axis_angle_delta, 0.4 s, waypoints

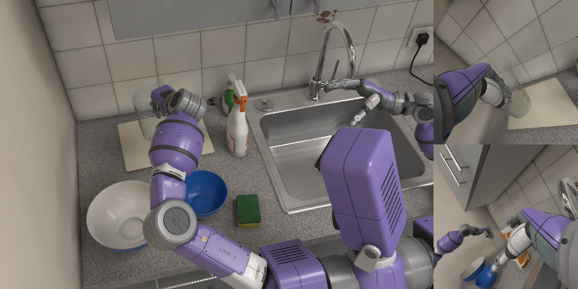R 492 -75 295, -17 96 -24, 89 25 38, 96, tips 15 -12 123, 21 106 124, 4 106 125, -13 107 122. L 637 374 230, 26 10 -96, -90 -32 -28, 0, tips 17 -38 124, 21 -51 126, 5 -48 123, -12 -49 122. Camera -269 437 1131, 64 -14 -76, -23 -97 0

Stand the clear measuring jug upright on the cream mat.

right position: 0.0 0.0 0.0
left position: 5.5 -1.9 -6.0; rotation: 0.03 -0.55 -0.84 1.3; gripper: 0.0; thumb: 0.1 -3.9 -2.2; index: -0.4 2.6 -1.4; middle: 0.0 0.5 -0.3; ring: 0.1 0.6 -0.3
